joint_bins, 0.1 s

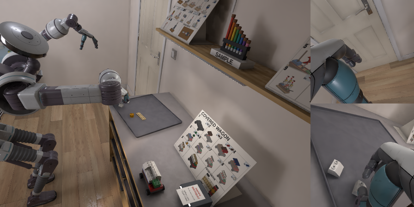R joints 136 30 -105 113 65 -101 129, 719 -68 38, 0 0 -100, 69 -72 0, 10, tips 24 36 133, 26 80 135, 9 55 93. L joints 136 85 -64 118 83 -93 40, 600 481 329, 0 0 -100, -98 -18 0, 119, tips 21 14 152, 30 -130 154, 6 -130 154. Torso joints 283. Camera 269 -1279 866, 46 71 -53, 87 -47 11

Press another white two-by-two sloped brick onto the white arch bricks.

128 128 128 128 128 128 128 22 128 128 128 128 128 128 128 128 128 128 128 128 128 128 128 128 255 128 128 128 128 128 128 128 128 128 128
